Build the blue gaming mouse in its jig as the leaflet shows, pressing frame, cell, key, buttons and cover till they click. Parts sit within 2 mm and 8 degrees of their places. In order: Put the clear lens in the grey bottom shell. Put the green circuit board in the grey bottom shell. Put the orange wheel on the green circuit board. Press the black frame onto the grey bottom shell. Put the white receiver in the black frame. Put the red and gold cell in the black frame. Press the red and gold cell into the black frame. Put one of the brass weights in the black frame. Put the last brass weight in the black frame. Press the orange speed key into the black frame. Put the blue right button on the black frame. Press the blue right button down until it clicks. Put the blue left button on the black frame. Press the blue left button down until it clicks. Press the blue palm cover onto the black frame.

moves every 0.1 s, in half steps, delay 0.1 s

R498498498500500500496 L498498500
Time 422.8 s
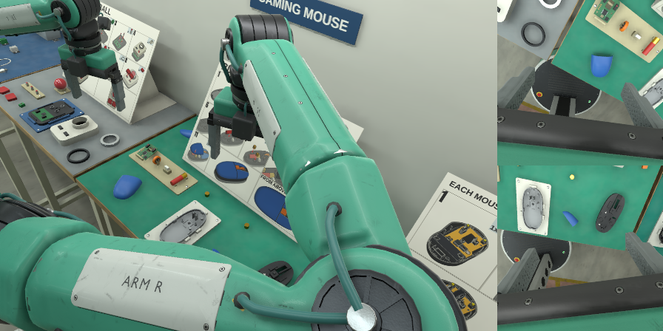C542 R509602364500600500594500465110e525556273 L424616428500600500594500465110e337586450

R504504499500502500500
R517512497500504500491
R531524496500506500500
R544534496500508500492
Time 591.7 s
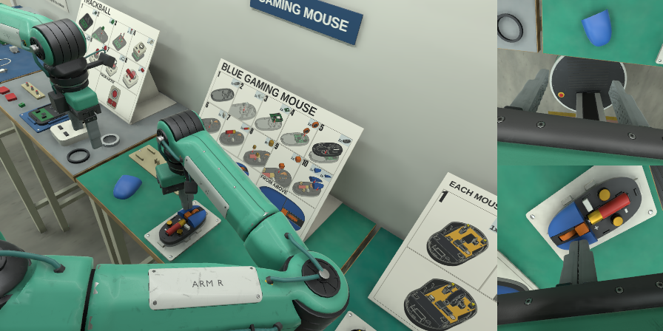C542 R478658387500600500411500455000e531617312 L421626407500600500570500429077e346585461

R496506499
R496506499
R496508499
R496510499
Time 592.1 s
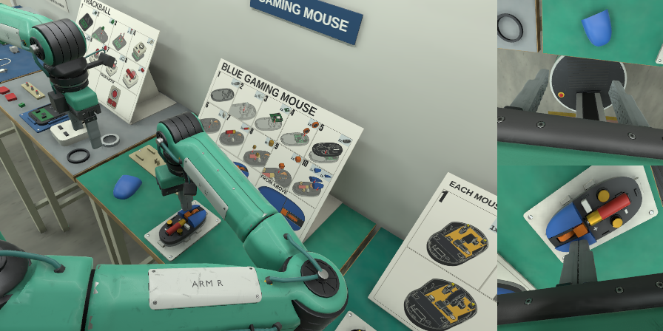C542 R477659387500600500411501455000e531618312 L421626407500600500570500429077e346585461

R498510500
R498512500
R498498500
hold
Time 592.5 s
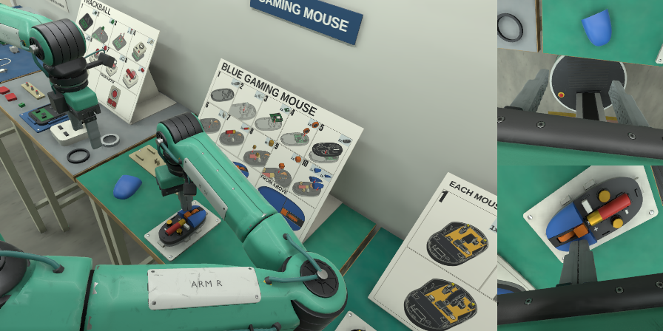C542 R477660387500600500411500455000e530618313 L421626407500600500570500429077e346585461

R498500500
hold
hold
hold
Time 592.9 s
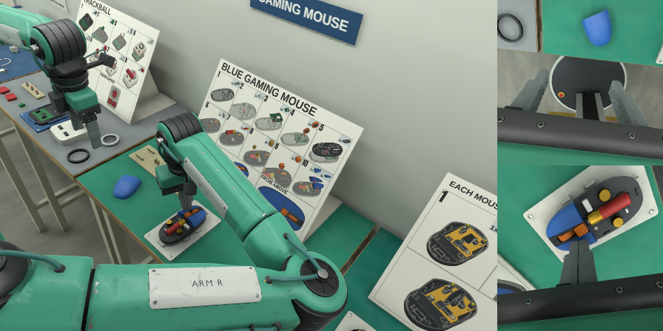C542 R477659387500600500411500455000e530618313 L421626407500600500570500429077e346585461

R498494498500500500506
R498484498500498500510
R503470494500494500500
R511458488500486500510
R518450479500476500500
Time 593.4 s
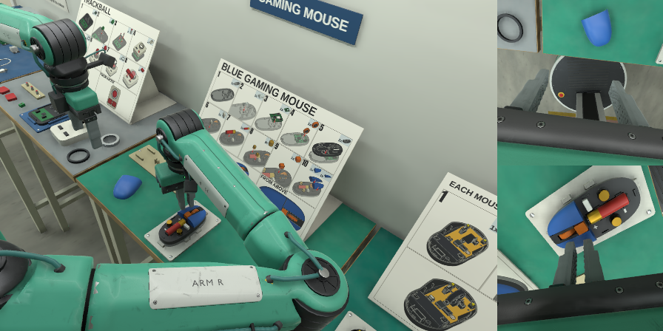C542 R478657387500600500411500453010e531617313 L421626407500600500570500429077e346585461

R526446470500468500508
R529450467500464500500
R532456463500462500505
R534464460500462500500
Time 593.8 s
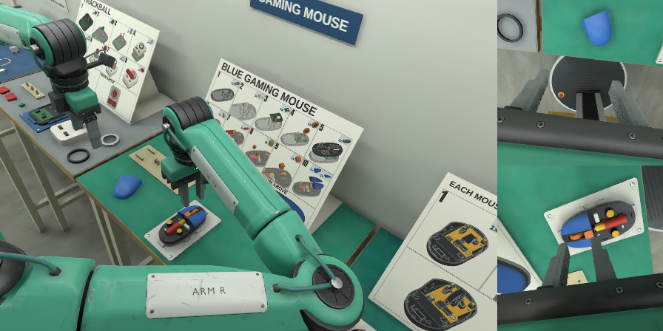C542 R483646382500600501423500436028e533611306 L421626407500600500570500429077e346585461

R537468456500464500505
R537472454498464500500
R539472455498462500505
R537474454500462500500
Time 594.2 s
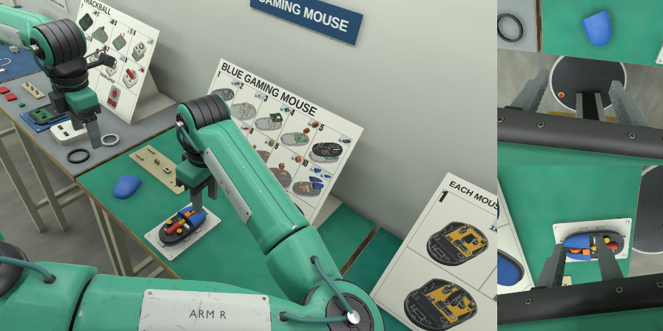C542 R491640373500600500443500418038e535606294 L421626407500600500570500429077e346585461

R536474452500464500506
R534472452500464500500
R534470452500462500505
R534470452500462498500
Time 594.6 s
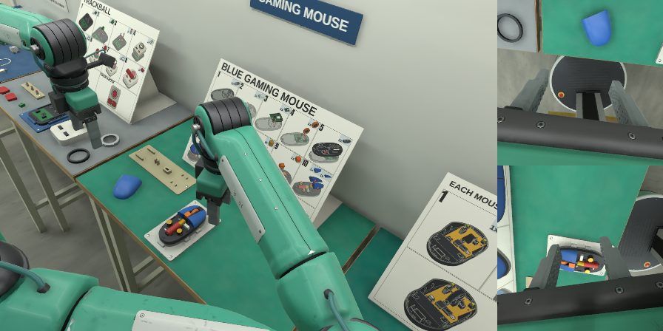C542 R499634363499600501468500405049e535602280 L421626407500600500570500429077e346585461

R536472452498464498505
R536472454498464500500
R536472454500462500505
R538472452500462500500
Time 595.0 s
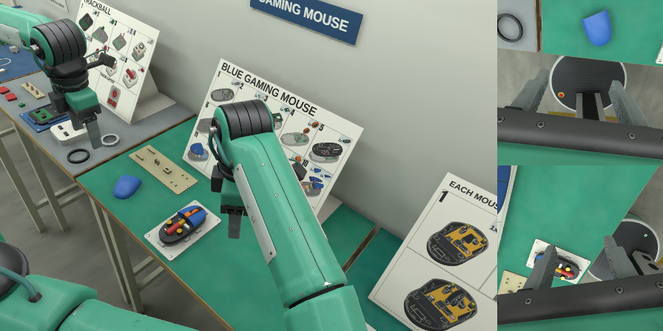C542 R507629353500600500494500400059e533599267 L421626407500600500570500429077e346585461

R538472452500464500504
R535476458498466500500
R530480463498470500500
R522486472500478500500
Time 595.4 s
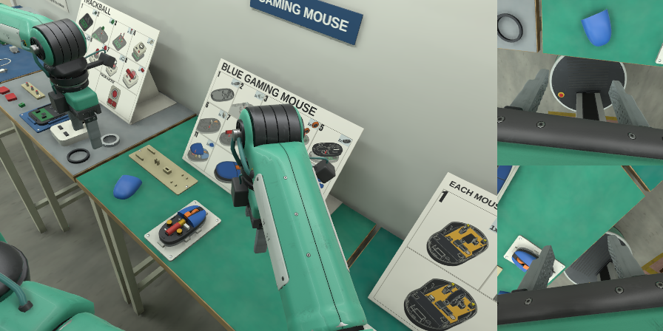C542 R515623344499600500521501402068e529595256 L421626407500600500570500429077e346585461

R514490480500484498500
R506494489
R501496496500498500503
hold
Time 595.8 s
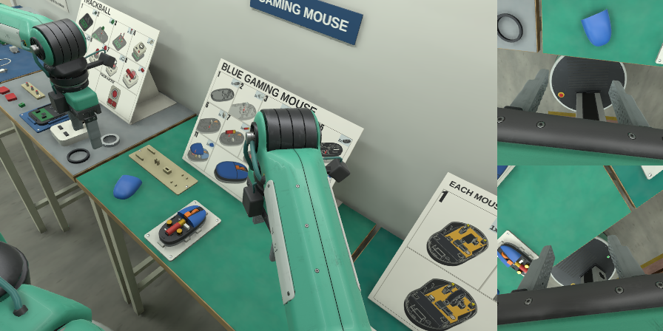C542 R519622339500600500533500406068e527594251 L421626407500600500570500429077e346585461

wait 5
R496498499
hold
hold
hold
L502510500500494500500
L510524502500486500500
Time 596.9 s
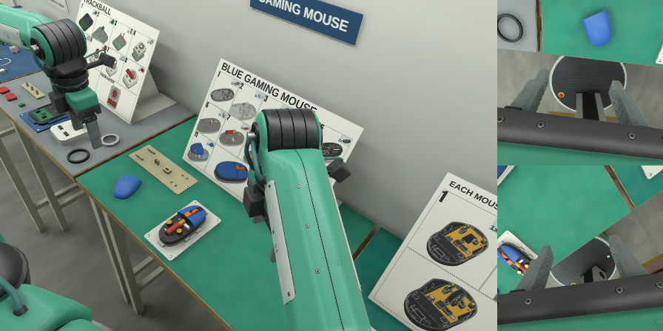C542 R519622339499600500533501406071e527594250 L421626407500600500570500429077e346585461

L518540503500478500500
L526552505500474500500
L527556507500472500500
L525556507500470500500
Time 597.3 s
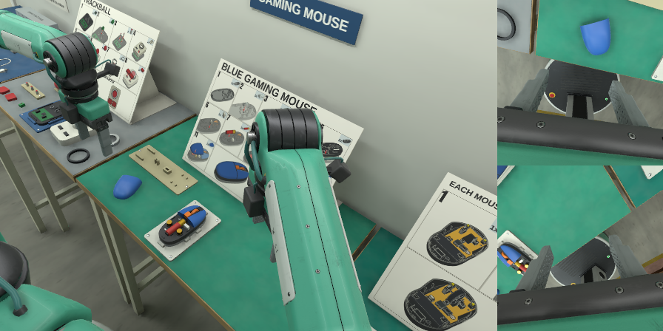C542 R519622339499600500533501406071e527594250 L424633408500600500578500438077e349589460

L523554507500470498500
L523554507500470498500
L523552509502470500500
L523554509502472500500
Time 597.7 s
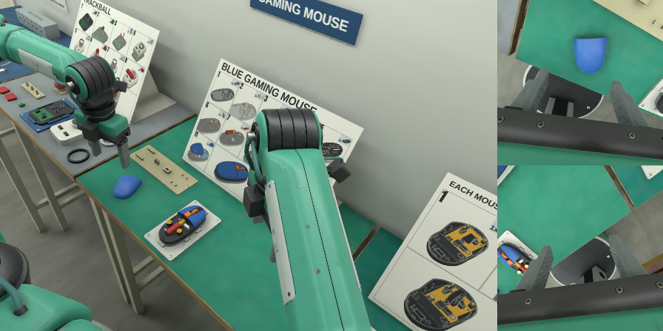C542 R519622339499600500533501406071e527594250 L431646410500600500591500458077e353596460

L519550506500480498500
L511546504500486498500
L506542503500490500500
L504538503500494500500
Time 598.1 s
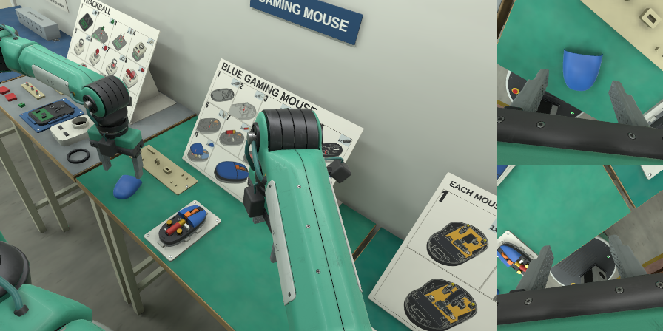C542 R519622339499600500533501406071e527594250 L435657411500600500596500473077e356602459

L502532502
L498526500
L498520500
L496518499
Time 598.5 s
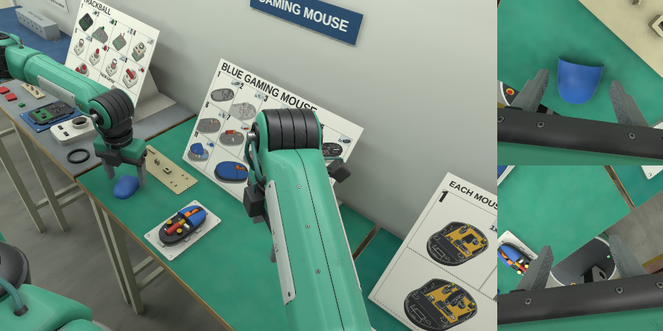C542 R519622339499600500533501406071e527594250 L436664412499600500597501476077e356606458

L496514499
L496508499
L498502500
hold
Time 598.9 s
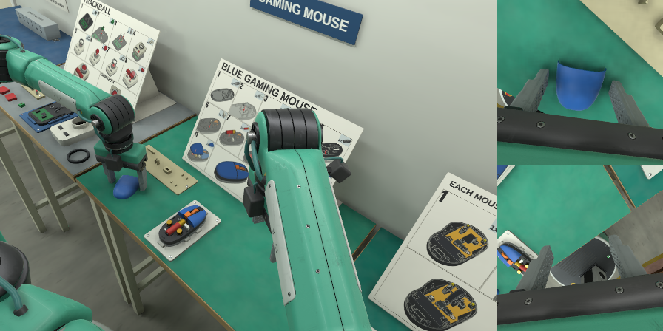C542 R519622339499600500533501406071e527594250 L436668412500600500597500476077e356607458

hold
L496502497
L494504497500498498493
hold
L496500499498500500493
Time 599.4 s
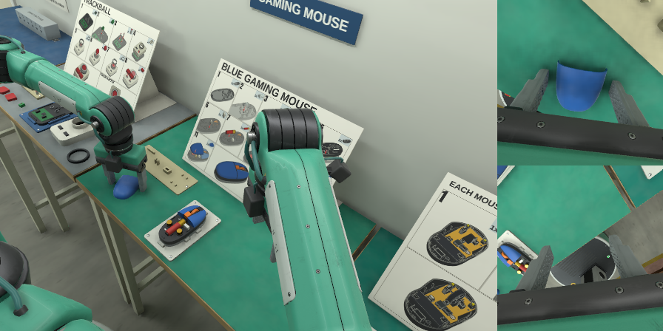C542 R519622339499600500533501406071e527594250 L436668411500600500597500476073e355608458

L498500500498500500493
L498498500500500500493
L498498500500500500493
L498498500500500500493
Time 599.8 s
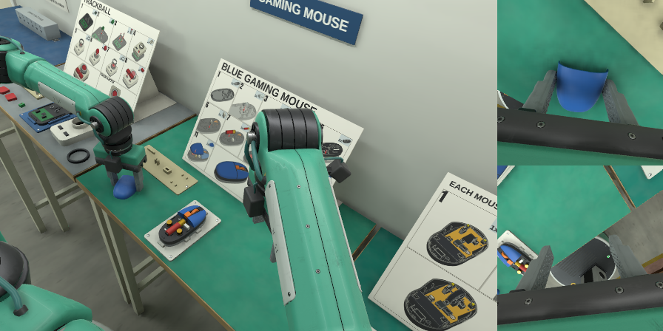C542 R519622339499600500533501406071e527594250 L436669411500600500597500477059e355608458

hold
L498498500500500500493
L498498500500500500504
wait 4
L498494500
L498486498
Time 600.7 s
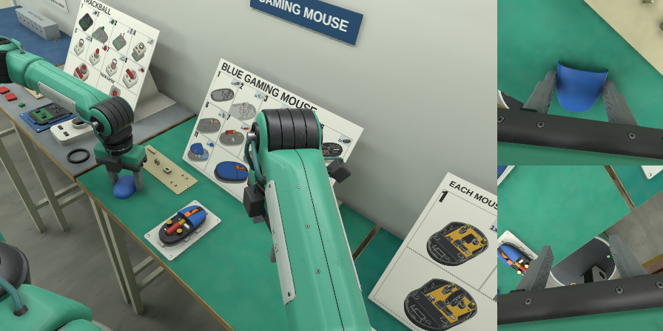C542 R519622339499600500533501406071e527594250 L436669411500600500597500477058e355608458

L501478496500502498500
L506472491500504498500
L518464483500510500500
L532458474502514500500
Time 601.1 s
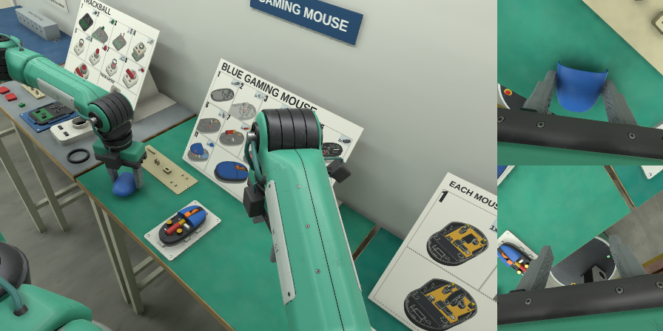C542 R519622339499600500533501406071e527594250 L437665411501600500597499475058e356606458

R498498500 L539462467502516500500
L540472461500518500500
L541484457498518500500
L544492454500518498500
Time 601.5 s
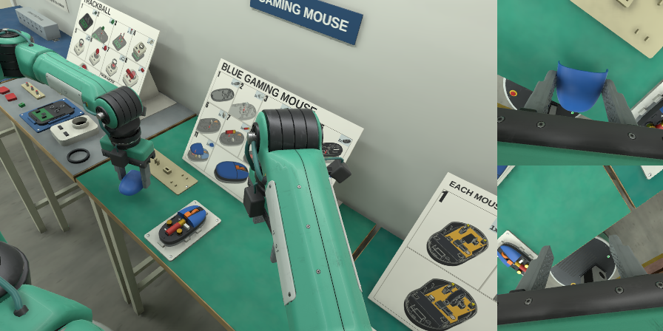C542 R519622339499600500533501406071e527594251 L444658404500600500593500464058e367602455

L546494452500520498500
L546494450500520498500
L545494448500518500500
L543496447500518500500
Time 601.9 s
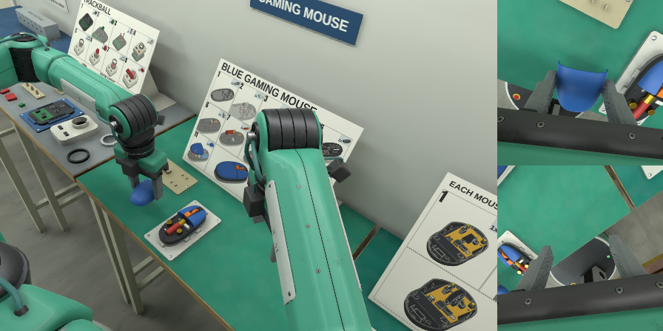C542 R519622339499600500533501406071e527594251 L454656394500600500588500452058e379602450

L542498451500518498500
L541500455500520498500
L541498455500520500500
L539498457498518500500
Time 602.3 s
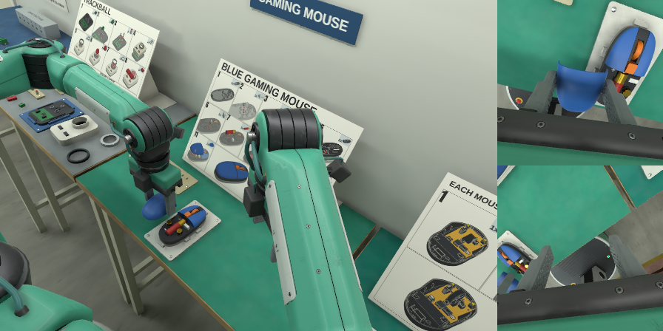C542 R519622339499600500533501406071e527594251 L464656384500600500580500440058e391601442

L534500464
L525504474500504498500
L517506485
L510508490
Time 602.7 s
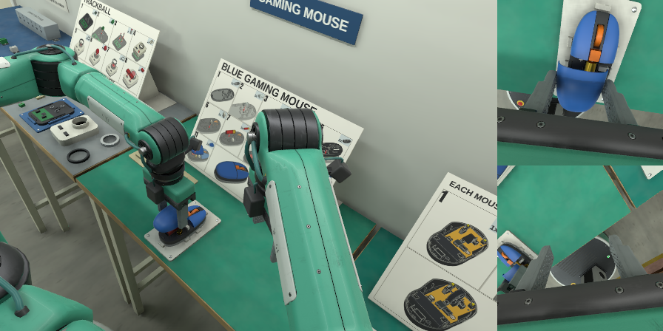C542 R519622339499600500533501406071e527594251 L472657377500600500575500434058e399601436

L503506494
L499504496
hold
hold
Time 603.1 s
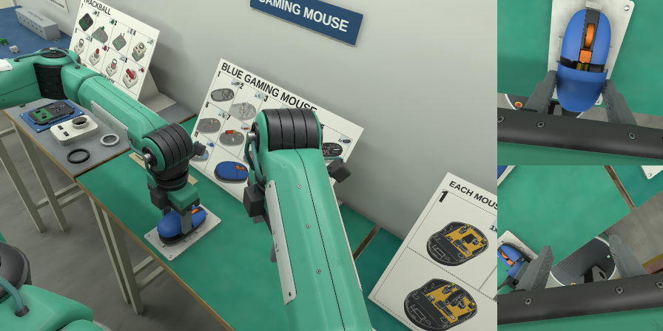C542 R519622339499600500533501406071e527594251 L473658375501600500575500434058e401602434

hold
L498502500
L498506500
L498510498
L498510498
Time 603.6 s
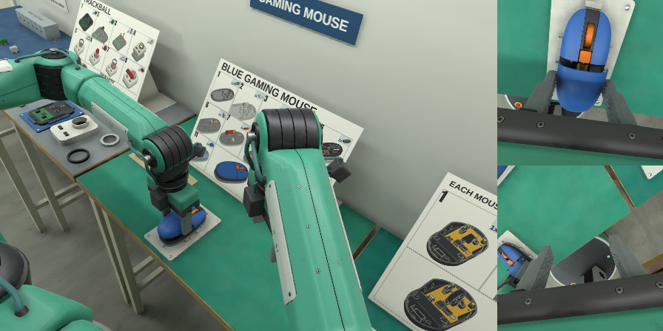C542 R519622339499600500533501406071e527594251 L473659375501600500575500434058e401603434

L498508500
L498504502
L498502502
hold
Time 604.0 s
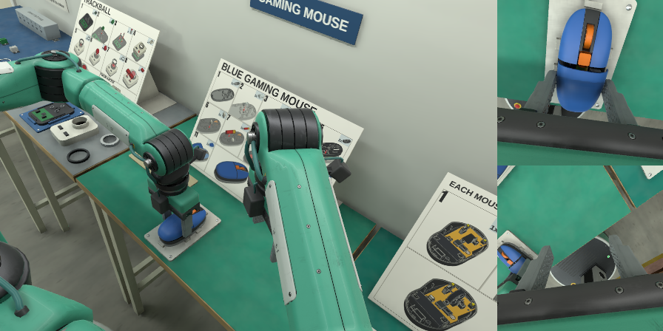C542 R519622339499600500533501406071e527594251 L473661375501600500575500434058e401604434

hold
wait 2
L498500502500500502500
hold
hold
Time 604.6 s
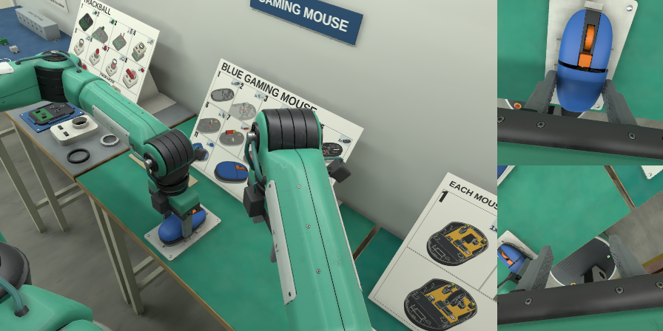C542 R519622339499600500533501406071e527594251 L473662375500600500575500434058e401604434

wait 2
L498500502
hold
L498502502
L496502499
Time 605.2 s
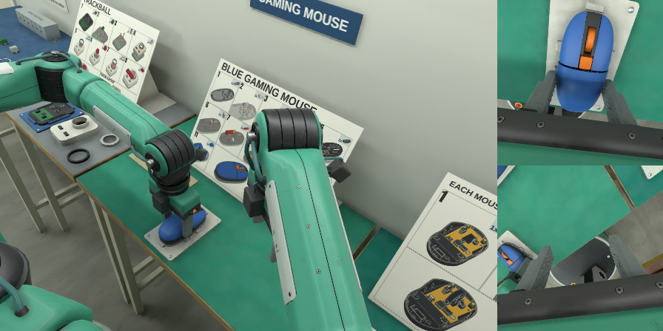C542 R519622339499600500533501406071e527594251 L474662376500600500575500434058e401604434

L498502500
hold
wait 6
L496502497
L496504497
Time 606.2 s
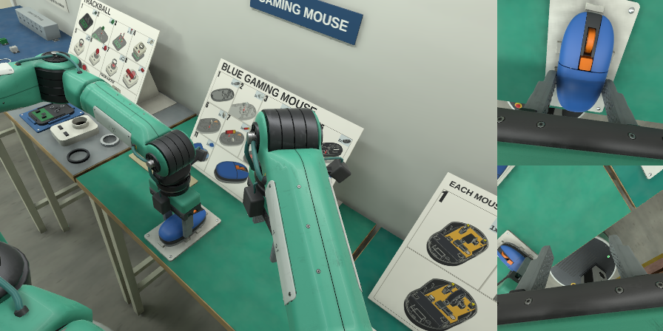C542 R519622339499600500533501406071e527594251 L474662376500600500575500434058e401604434

L496506497
L496506497
L496508497
L496510497
hold
L496512497
L496514497
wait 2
